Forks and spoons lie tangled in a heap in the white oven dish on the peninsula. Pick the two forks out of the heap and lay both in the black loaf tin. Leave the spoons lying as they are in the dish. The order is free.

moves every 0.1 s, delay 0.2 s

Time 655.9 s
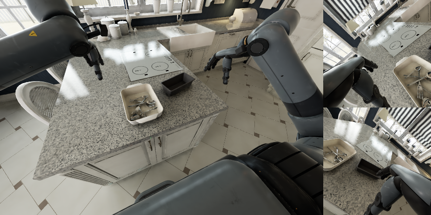C550 R562568360500600500461500592096t517487622i529606624m506607625r482607621e616575281 L435559354500600501539501408096t517513622i529394624m506393625r482393621e390537262

hold
Rm500498500
Rm500481499r501490501
Rm500456486r504458495
Ri500499500m500444464r505436468
Rm500456457r504446448
Rm500479467r501474452
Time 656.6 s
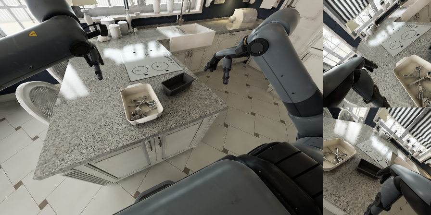C550 R562568360500600500461500592087t517487622i529606624m506576619r484581621e616575281 L435559354500600501539501408096t517513622i529394624m506393625r482393621e390537262

L500500500
Rm500498493r500500492
Ri500499501m500500495r500500497
R494502500500499500500t500506502i499489502 L498500494
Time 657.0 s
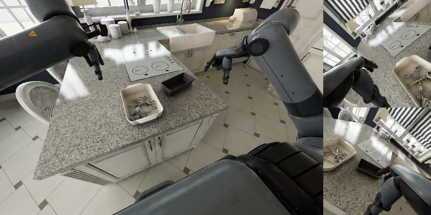C550 R562568360500600500461500592070t517487622i529605624m506544578r487540568e616575281 L435559354500600501539501408096t517513622i529394624m506393625r482393621e390537262

R486505501501497500500t500511502i498483500 L494500486
R475509503501495501500t500512502i499486499 L488500476
R465513504501493501500t500511500i499490493 L484500467
R458515504502492502500t500510495i499490487 L481499460
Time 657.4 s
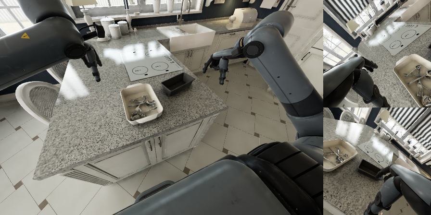C550 R556571361499600501457499590053t517497624i527589624m506544575r487540567e616574282 L433559348500600501539501408096t517513622i529394623m506393625r482393621e386538257

R454517505503491502500t500509491i499489486 L479499456
R453518505502490502500t500511485i499490490 L479500454
R453519506502490502500t500511487i499490496 L479500454
R453519506502490502500t500511492i499490499 L479500456e493486443
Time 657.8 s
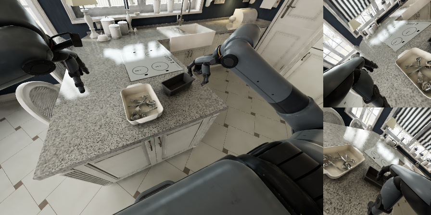C550 R537578363497600503445496584034t517510616i527576610m506544575r487540566e614571289 L425559330500600502539502408096t517513622i529394623m506393625r482393621e378537238

R453518506503491503500t500511497i499495500 L480499459
R453518506503491503500t500511499i499495500 L484499465
R452519506503490503500t500503499i500498499 L488500473
R452519506502490502500t501504498i500492497m500500498r500500498 L493500484
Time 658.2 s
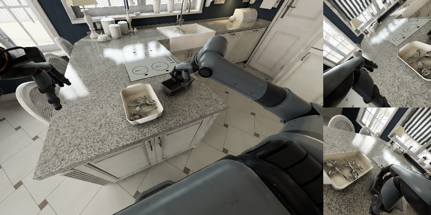C549 R517586366494600505435493575016t517523608i526568609m506544575r487540566e609568299 L417559313499600501539502408096t517513622i529394623m506393625r482393621e377531214

R452520506502490502500t500499500i500498500m500500501r500500501
R453521506502491503500t500502500m500500501r500500501
R454522506502492503500t500503501m500500501r500500501
R457522505502493502500t500505499i499495499m500500499r500500499
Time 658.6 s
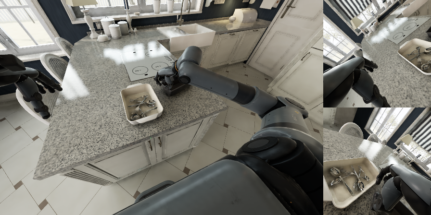C550 R497594368491599506425489565011t517525607i525563608m506544575r487540567e598574310 L415559309500600501539501408096t517513622i529394623m506393625r482393621e379528207

R461522504502494501500t501510496i499490495m500500497r500500497
R464523504502495501500t500501500i500499500m500499500r500500499
R465524504502495502500i501505502m500500501r500500501
R466525504501496501500
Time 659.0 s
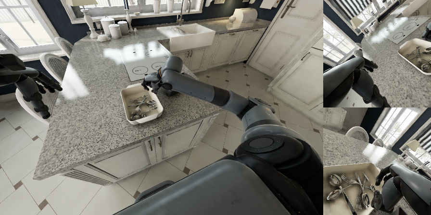C549 R480604370489599507419487558001t518533605i525557606m506544573r487540565e585582316 L415559309500600501539501408096t517513622i529394623m506393625r482393621e379528208

R467526504501497501500 L500500500
R471522504501497501500
R477518503501497501500t500499500
R486511501
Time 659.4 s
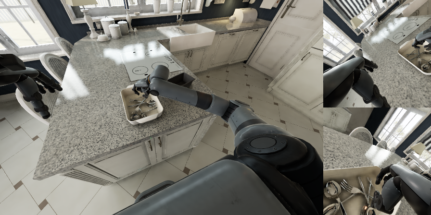C550 R466614372488599507416486553008t517529607i526564609m506544575r487540567e574588319 L415559309500600501539501408096t517513622i529394623m506393625r482393621e379528208

hold
hold
hold
R500500500
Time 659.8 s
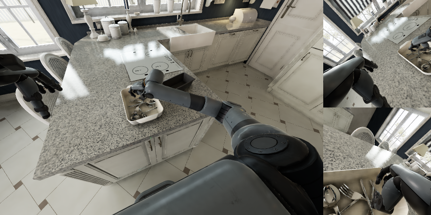C550 R462617372487599508416485552009t517529607i526564609m506544575r487540567e571589319 L415559309500600501539501408096t517513622i529394623m506393625r482393621e379528208

R500502500t500499500i500501500
R499508498
R499515495501499500500
R499522492
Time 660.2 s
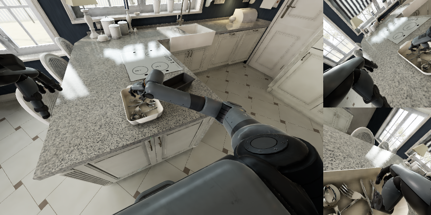C550 R462617372487599508416485552009t517528607i526565609m506544575r487540567e571589319 L415559309500600501539501408096t517513622i529394623m506393625r482393621e379528208

R500525492
R500522495
R500519498500499500500
R501517500
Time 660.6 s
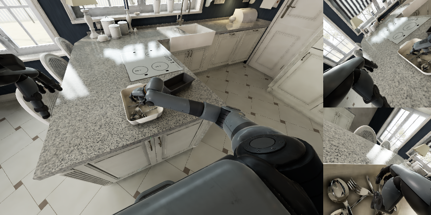C549 R462628369487599508415484551010t517528607i526565609m506544575r487540567e571594316 L415559309500600501539501408096t517513622i529394623m506393625r482393621e379528208

R501514501
R501508501
hold
R500500500
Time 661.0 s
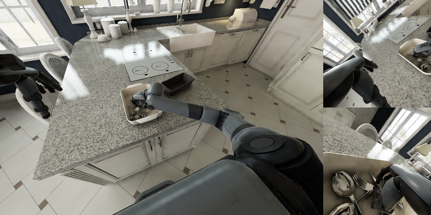C550 R462633369487599508415484550010t517528607i526565609m506544575r487540567e571596314 L415559309500600501539501408096t517513622i529394623m506393625r482393621e379528208

hold
R500500500
R500502500
R501505500
R501506500
R500506500
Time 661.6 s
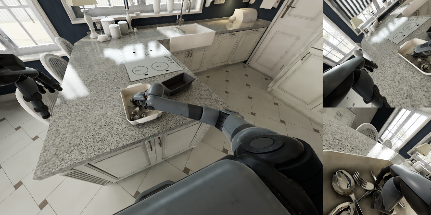C550 R462635369487599508415484550010t517528607i526565609m506544575r487540567e571596314 L415559309500600501539501408096t517513622i529394623m506393625r482393621e379528208

R500505500
R500505500
R500500500t500499501
hold
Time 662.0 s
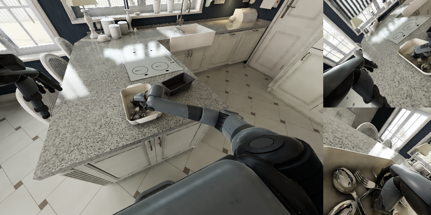C549 R462636370486599509415484550010t517528607i526565609m506544575r487540567e570596314 L415559309500600501539501408096t517513622i529394623m506393625r482393621e379528208

hold
hold
hold
hold
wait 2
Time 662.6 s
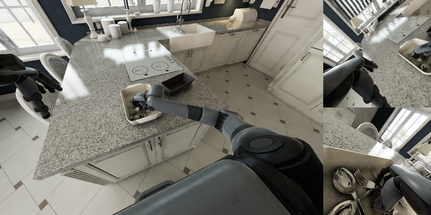C549 R462636370487599508415484550010t518527607i526565609m506544575r487540567e570596314 L415559309500600501539501408096t517513622i529394623m506393625r482393621e379528208

R500499500t500505500i500495500
hold
R500499500i500495500
Ri500497500
Ri500500499
Rt500501500
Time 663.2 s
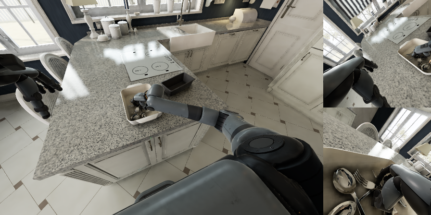C550 R462635369487599508415484550003t518532607i525560609m506544575r487540567e571596314 L415559309500600501539501408096t517513622i529394623m506393625r482393621e379528208

Rt500503500i500501500
Rt500504500
hold
Rt500504500
Rt500499499i500498499
Rt500500499i500497499m500500498r500500498
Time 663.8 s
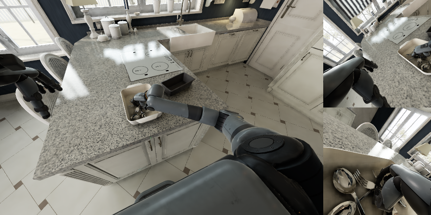C550 R462635369487599508415484550000t518536608i525561609m506544575r487540567e571596314 L415559309500600501539501408096t517513622i529394623m506393625r482393621e379528208

Rm500500497r500500497
Rt500501499
Rm500500497r500500497
Rm500500497
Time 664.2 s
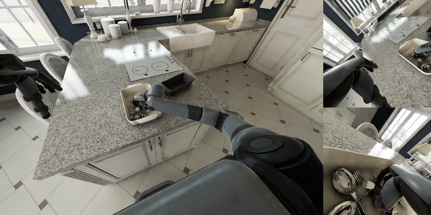C550 R462635369487599508415484550000t517535607i525560609m506544573r487540564e571596314 L415559309500600501539501408096t517513622i529394623m506393625r482393621e379528208

Rr500501498
hold
Rm500500499
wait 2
Ri500499500
Rt500499500i500501500m500500501
R501499500
Rt500498500i500502500
hold
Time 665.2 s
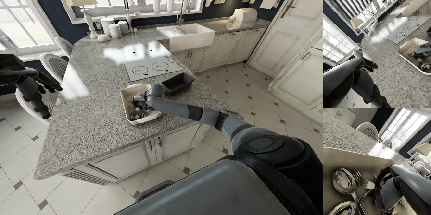C550 R462635369487599508415484550000t517535607i525560609m506544569r487541562e571596314 L415559309500600501539501408096t517513622i529394623m506393625r482393621e379528208

hold
R500500502t500499500m500500502r500499502
R501500503t500498501m500500503r500499503
R501500503m500500504r500499504
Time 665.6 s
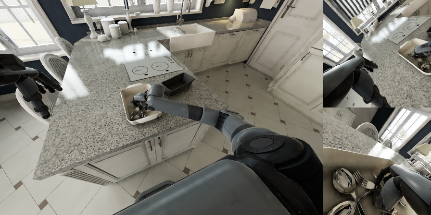C550 R462635370487599508415484550002t517534607i525562609m506544570r487541562e571596314 L415559309500600501539501408096t517513622i529394623m506393625r482393621e379528208

Rr500500503
Rm500500502r500500502
hold
Rt500502500i500498500m500500501r500500501
Rt500505500i499495500
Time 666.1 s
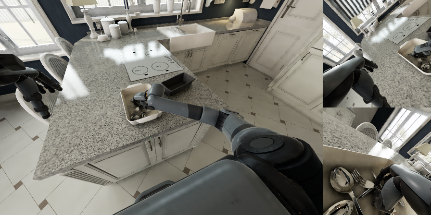C550 R463635371487599508415484550004t517532608i525561609m506544575r487540566e571596314 L415559309500600501539501408096t517513622i529394623m506393625r482393621e379528208

hold
Ri499495500
Rt500503500i500500499
Rt500499500
Rt501500499i500497499m500500499r500500499
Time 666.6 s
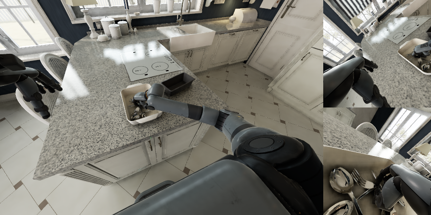C550 R463635371487599508415484550000t517536608i525557609m506544575r487540567e571596314 L415559309500600501539501408096t517513622i529394623m506393625r482393621e379528208

Rt501502498i500494498m500500497r500500497
hold
Rt501504498i500495498m500500497r500500497
Rm500500497r500500497
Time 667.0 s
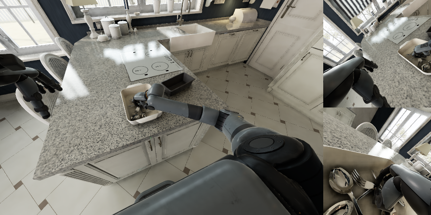C550 R463635371487599508415484550000t518536607i525555608m506544573r487540564e571596314 L415559309500600501539501408096t517513622i529394623m506393625r482393621e379528208

Rm500500497r500500497
Rm500500497r500500497
Rm500500497r500500497
Rm500500497
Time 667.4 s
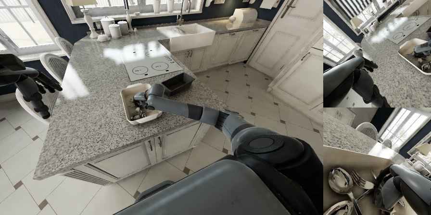C550 R463635371487599508415484550000t518536607i525555608m506544570r487540561e571596314 L415559309500600501539501408096t517513622i529394623m506393625r482393621e379528208

Rt500504499m500500497r500501497
hold
Rm500500497
hold
Rm500501498r500501499
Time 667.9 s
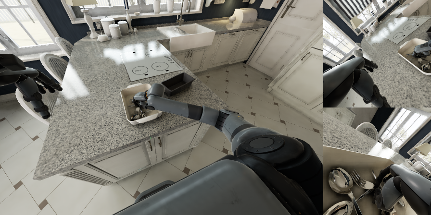C549 R463635371487599508415484550000t517537607i525555609m506544565r487541557e571596314 L415559309500600501539501408096t517513622i529394623m506393625r482393621e379528208

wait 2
R501499497499498501500
R502496493498496502500
R503493489497494504500
R504492486495492506500
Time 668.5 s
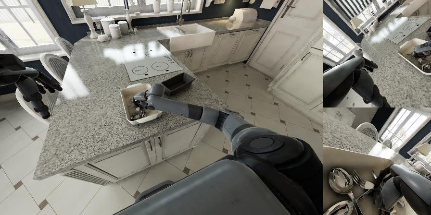C550 R463635370485599507414484549000t517537607i525555608m506545563r486542556e572595314 L415559309500600501539501408096t517513622i529394623m506393625r482393621e379528208

R505491484493492506500m500500502r500500501
R505491484491492506500
R504490488490494508500
R504488492489498508500
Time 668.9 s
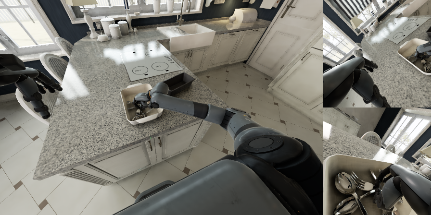C550 R464632363478597497411481541000t517538607i525554609m506545564r487542557e578592314 L415559309500600501539501408096t517513622i529394623m506393625r482393621e379528208

R503487493489501507500i500497498m500499501r500500501
R501486494491503506500
R499483494494503504500
R499479494497502502500
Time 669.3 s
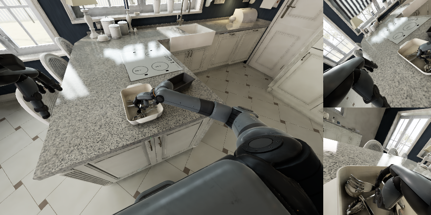C550 R466627359469594483411478541000t517538607i525554609m506545565r487542557e581591313 L415559309500600501539501408096t517513622i529394623m506393625r482393621e379528207

R499475493498501501500
R499472492
R499467490
R498464490500501501500
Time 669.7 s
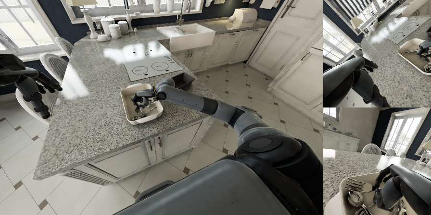C550 R465617355464591478414477545000t517538607i525553608m506544566r487542558e583588314 L415559309500600501539501408096t517513622i529394623m506393625r482393621e379528208

R499475493
R500490497499500500500
R500499499
hold
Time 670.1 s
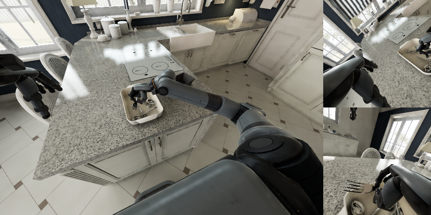C549 R465606352464591479414476546000t517538607i525553608m506544566r487542558e584586315 L415559309500600501539501408096t517513622i529394623m506393625r482393621e379528208

hold
R504500504500502499500
R509499509499506498500
R515499516499510496500
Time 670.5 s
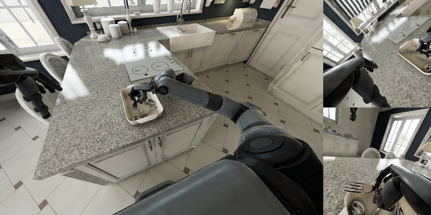C550 R465606352464591478414477546000t517538607i525553608m506544566r487542558e584585315 L415559309500600501539501408096t517513622i529394623m506393625r482393621e379528207

R520499521499513495500
R523499524498515494500
R525499525498516493500
R525499525498516493500
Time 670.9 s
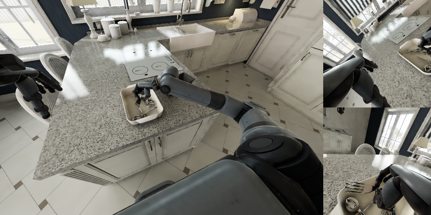C550 R472605360466592482422483560000t517538607i525553608m506544566r487542558e587583314 L415559309500600501539501408096t517513622i529394623m506393625r482393621e379528208

R525499526499517493500
R525499526499517493500
R525499526498517493500
R525499526498516493500
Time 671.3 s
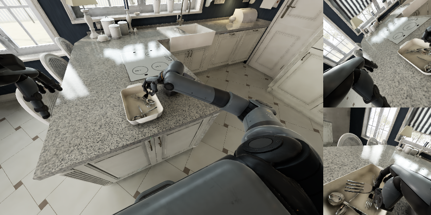C550 R483605371472595487438492578000t517538607i525553608m506544566r487542558e589581314 L415559309500600501539501408096t517513622i529394623m506393625r482393621e379528208

R525499526498516493500
R525499526499517493500
R525499526499517493500e498491506
R525499527498516493500
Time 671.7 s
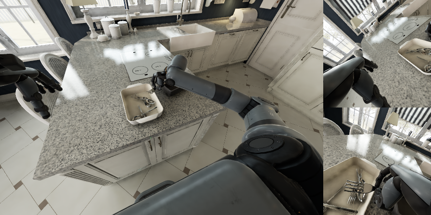C550 R494605383478597490458500591000t517538607i525553608m506544566r487542558e589578316 L415559309500600501539501408096t517513622i529394623m506393625r482393621e379528207

R526500528498516493500
R528501529499516494500
R530503531499515494500
R530505531499512495500
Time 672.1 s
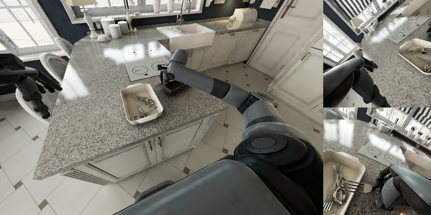C550 R503605394485599492479505598000t517538607i525553608m506544566r487542558e587575318 L415559309500600501539501408096t517513622i529394623m506393625r482393621e379528208

R529506530499510495500
R529507530499509496500
R528507529500508497500
R523506524500506497500
